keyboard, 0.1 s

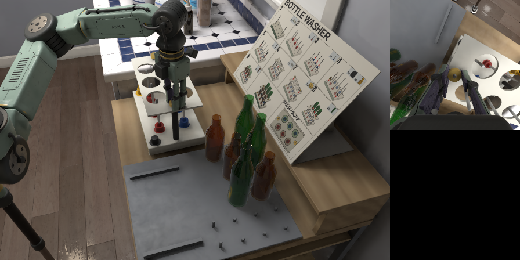R -57 586 717, 0 100 0, -69 0 73, 28. Base. Camera 1582, 0 70 71, 100 -1 0

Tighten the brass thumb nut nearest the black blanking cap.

> e8 x6
